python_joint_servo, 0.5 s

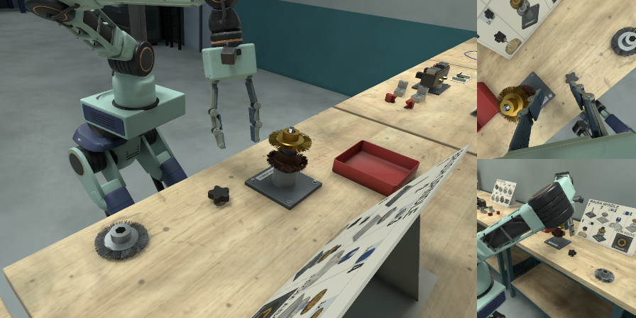R joints 75 57 99 100 -67 81 -112, 532 -162 160, 25 -9 -96, -62 -78 -9, 64. Torso joints 285. Base. Camera 884 -724 497, -45 73 -51, 83 55 6
arm.servo_j([1.308, 0.988, 1.720, 1.752, -1.175, 1.411, -1.951])
arm.gripper.move(0.064)
torso.move(0.285)
base.move(0.000, 0.000, 0.000)

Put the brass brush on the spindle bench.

arm.servo_j([1.398, 0.971, 1.844, 1.997, -1.365, 1.205, -1.945])
